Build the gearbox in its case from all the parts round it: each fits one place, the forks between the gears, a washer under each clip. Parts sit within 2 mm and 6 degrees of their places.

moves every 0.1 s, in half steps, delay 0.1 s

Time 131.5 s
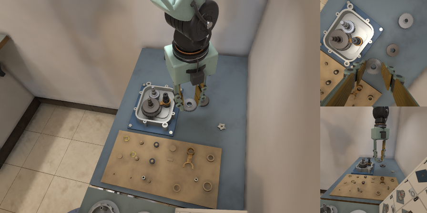C557 R513653353502600499596498527049e456476307

R436466542
R433482545
R433494545
R430500542
R433506539
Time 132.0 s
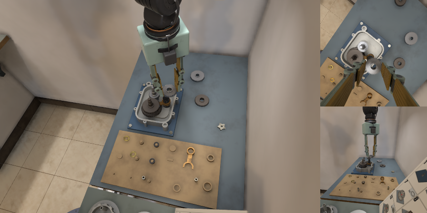C557 R495647365502600499596498527049e443470311

R443506535
R456504528
R469502520
R481502510
R490502505
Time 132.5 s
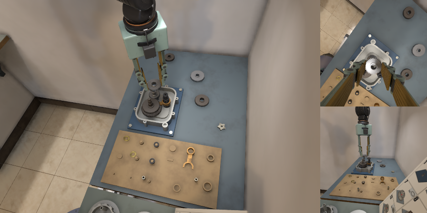C557 R483648372502600499596498527049e435469317

hold
hold
hold
R500500500
R497504500
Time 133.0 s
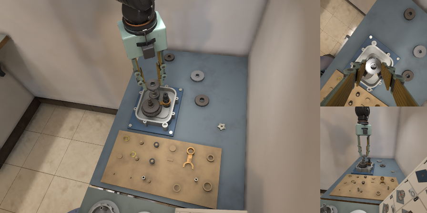C557 R482648373501600499596499527049e435470318

R499510499
R499514499
R501516499
R501516499
R501518499
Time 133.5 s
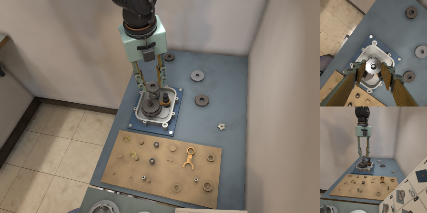C557 R482652372501600499596499527049e436471319

R500516500
R500512500
R500506500
hold
hold
